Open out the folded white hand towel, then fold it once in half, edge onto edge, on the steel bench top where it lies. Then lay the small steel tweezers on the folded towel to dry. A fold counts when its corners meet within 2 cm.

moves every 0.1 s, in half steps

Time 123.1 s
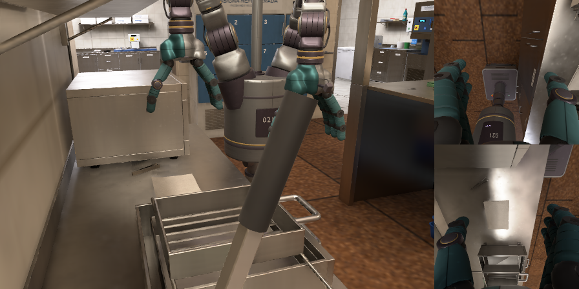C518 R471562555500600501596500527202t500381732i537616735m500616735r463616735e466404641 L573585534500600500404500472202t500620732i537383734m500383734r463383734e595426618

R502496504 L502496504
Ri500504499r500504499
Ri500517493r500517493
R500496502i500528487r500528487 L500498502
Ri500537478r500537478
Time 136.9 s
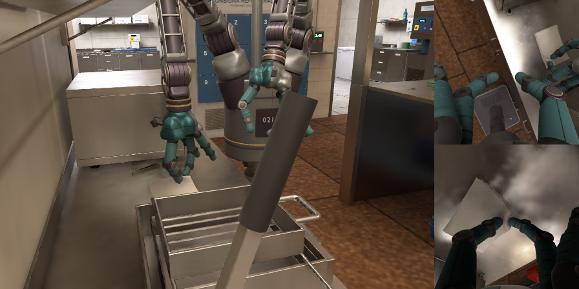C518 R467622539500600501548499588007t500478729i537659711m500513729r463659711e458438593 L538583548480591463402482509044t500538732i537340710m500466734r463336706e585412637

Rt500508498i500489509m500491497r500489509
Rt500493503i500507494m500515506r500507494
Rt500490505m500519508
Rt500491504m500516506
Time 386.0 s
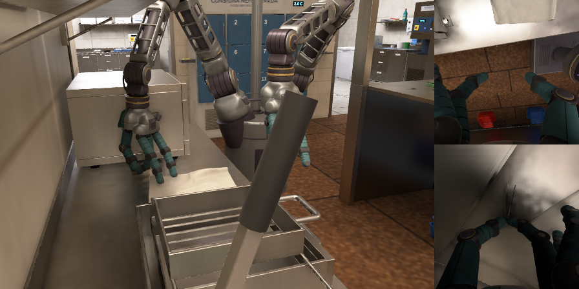C518 R423623558492600501584507446001t500483731i537642723m500513734r463642723e460459633 L549596528500600500487500599100t500565732i537335706m500437735r463336707e616482614

Ri500489506r500489506
R502490502i500489506m500488495r500489506
R502482502i500490505r500489506
R502478502t500505498i500492504m500492497r500492504
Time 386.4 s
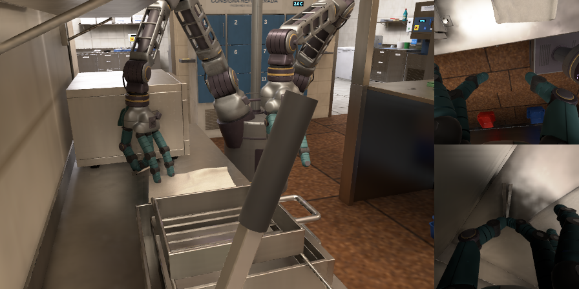C518 R423621558492600501584507446000t500487730i537629729m500508732r463628731e461458634 L549596528500600500487500599100t500565732i537335706m500437735r463336707e616482614

R506478501t500500501i500501500m500501501r500501499
R516476498500500498500t500502500i500507497m500497499r500508496
R524474495499500496500t500499502i500536476m500502502r500538475
R528474494499500494500t500503501m500499502
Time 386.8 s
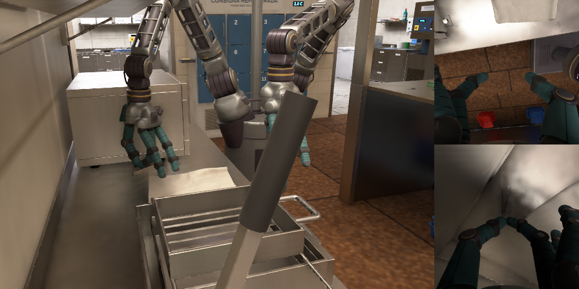C518 R427616557494600500584505446000t500485732i537649718m500511734r463649718e461457637 L549596528500600500487500599100t500565732i537335706m500437735r463336707e616482614

R526476495t500502499i500523484m500498499r500523483
R518484498501500496500t500507497i500499501m500490496r500498501
Rt500510496i500490508m500485494r500490508
R500498502t500504499i500490508m500494498r500490508
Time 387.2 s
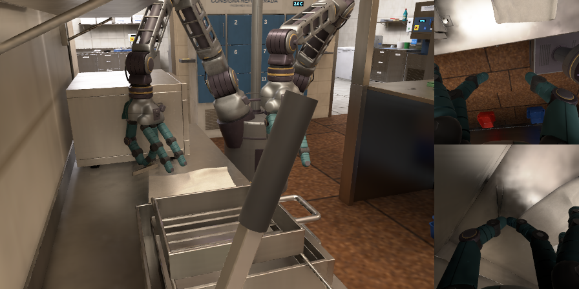C518 R430614556496600501584504446000t500487732i537655714m500510734r463655714e462456638 L549596528500600500487500599100t500565732i537335706m500437735r463336707e616482614

Rt500503500i500490508m500496499r500490507
Rt500502499i500489507m500497499r500489507
Ri500492505r500491506
R512494496t500500499i500499501m500499499r500497502
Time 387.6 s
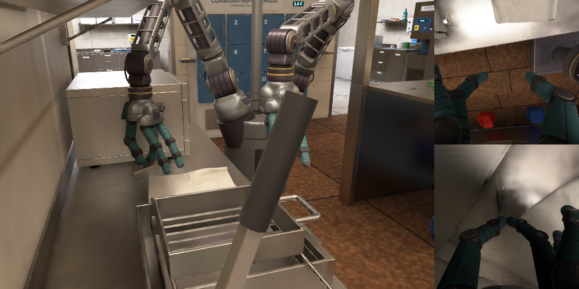C518 R430614556496600501584504446000t500486732i537644722m500510735r463643722e462456638 L549596528500600500487500599100t500565732i537335706m500437735r463336707e616482614

R527492487500500498500t500492499i500511493m500508499r500509494
R539492477499500496500t500486500i500517487m500516500r500516488
R545492474t500484500i500516487m500517500r500516488
R543492474499498496500r500512491
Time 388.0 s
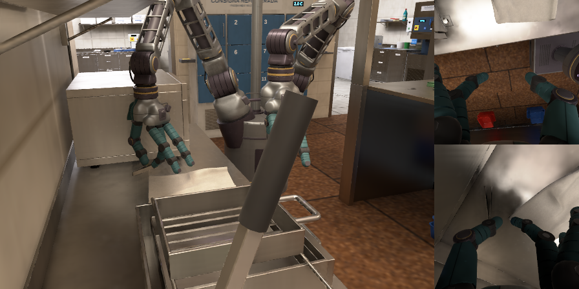C518 R438614551498600501584502446025t500472732i537661709m500525734r463659711e462457636 L549596528500600500487500599100t500565732i537335706m500437735r463336707e616482614

R541490475498498496500t500494500r500507495
R530490484t500498500r500503497
Rm500499500r500501499
R504496501m500499500
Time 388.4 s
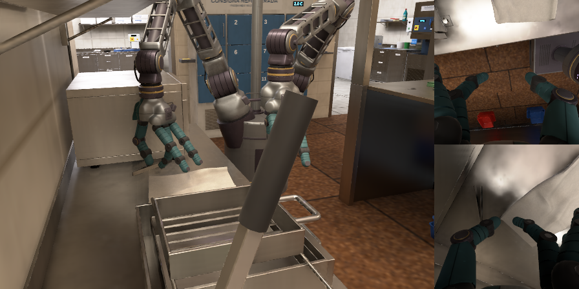C518 R443613548499600500584501446031t500469732i537664707m500528734r463664707e463457634 L549596528500600500487500599100t500565732i537335706m500437735r463336707e616482614

Rt500501500
hold
Rt500495502m500506502
Rt500476507m500529507
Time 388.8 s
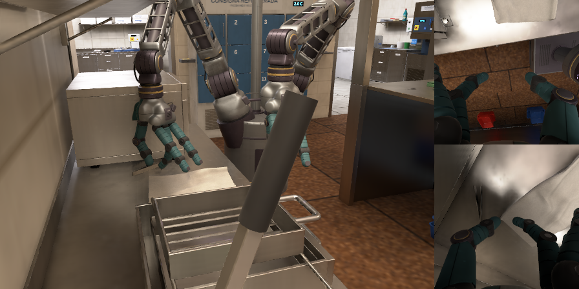C518 R443613548500600500584500446035t500467733i537664707m500531736r463665706e463457634 L549596528500600500487500599100t500565732i537335706m500437735r463336707e616482614

Rt500441508m500560507
Rt500425501m500566501
Rt500435494m500560493
Rt500463492m500536492
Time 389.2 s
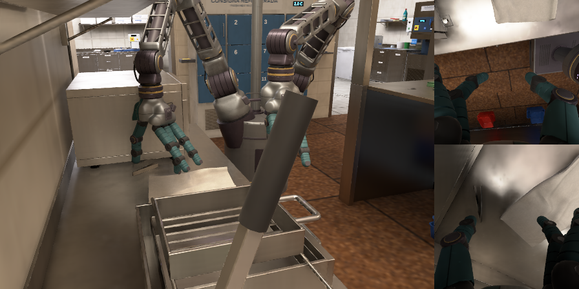C518 R443613548500600500584500446185t500393736i537664707m500606738r463665706e463457634 L549596528500600500487500599100t500565732i537335706m500437735r463336707e616482614

Rt500481494m500518495
hold
Rt500494498
Rt500502499m500499500
